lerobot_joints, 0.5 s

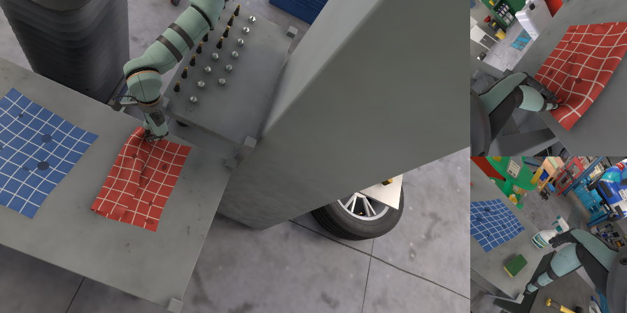R joints 141 45 -91 110 -110 93 -114, 404 23 1200, 0 0 -100, 100 0 0, 81, tips 13 -10 103, 18 89 104, 3 90 105. L joints 31 99 -43 107 88 -78 129, 424 520 915, 7 -23 -97, -28 -94 21, 0, tips 13 -34 106, 20 -42 105, 4 -40 106. Torso joints 251. Camera 775 655 1765, -43 11 -90, -33 90 27
{"right_j1.pos": 141.2, "right_j2.pos": 44.5, "right_j3.pos": -90.9, "right_j4.pos": 109.7, "right_j5.pos": -110.1, "right_j6.pos": 93.0, "right_j7.pos": -113.6, "right_grip.pos": 100, "right_thumb_x.pos": 12.6, "right_thumb_y.pos": -10.3, "right_thumb_z.pos": 103.3, "right_index_x.pos": 17.8, "right_index_y.pos": 89.0, "right_index_z.pos": 104.3, "right_middle_x.pos": 3.4, "right_middle_y.pos": 89.6, "right_middle_z.pos": 105.3, "left_j1.pos": 31.0, "left_j2.pos": 99.4, "left_j3.pos": -43.1, "left_j4.pos": 106.9, "left_j5.pos": 87.9, "left_j6.pos": -77.7, "left_j7.pos": 129.4, "left_grip.pos": 0, "left_thumb_x.pos": 13.3, "left_thumb_y.pos": -34.0, "left_thumb_z.pos": 105.5, "left_index_x.pos": 20.0, "left_index_y.pos": -42.1, "left_index_z.pos": 105.4, "left_middle_x.pos": 3.6, "left_middle_y.pos": -40.2, "left_middle_z.pos": 105.6, "t1.pos": 250.8}

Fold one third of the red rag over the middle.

{"right_j1.pos": 141.2, "right_j2.pos": 44.5, "right_j3.pos": -90.9, "right_j4.pos": 109.7, "right_j5.pos": -110.1, "right_j6.pos": 93.0, "right_j7.pos": -113.6, "right_grip.pos": 100, "right_thumb_x.pos": 12.6, "right_thumb_y.pos": -10.3, "right_thumb_z.pos": 103.3, "right_index_x.pos": 17.8, "right_index_y.pos": 89.0, "right_index_z.pos": 104.3, "right_middle_x.pos": 3.4, "right_middle_y.pos": 89.6, "right_middle_z.pos": 105.3, "left_j1.pos": 30.4, "left_j2.pos": 99.3, "left_j3.pos": -43.3, "left_j4.pos": 106.3, "left_j5.pos": 88.5, "left_j6.pos": -76.8, "left_j7.pos": 129.5, "left_grip.pos": 0, "left_thumb_x.pos": 14.4, "left_thumb_y.pos": -50.6, "left_thumb_z.pos": 99.0, "left_index_x.pos": 16.8, "left_index_y.pos": -31.3, "left_index_z.pos": 100.6, "left_middle_x.pos": 4.1, "left_middle_y.pos": -35.4, "left_middle_z.pos": 103.1, "t1.pos": 250.8}
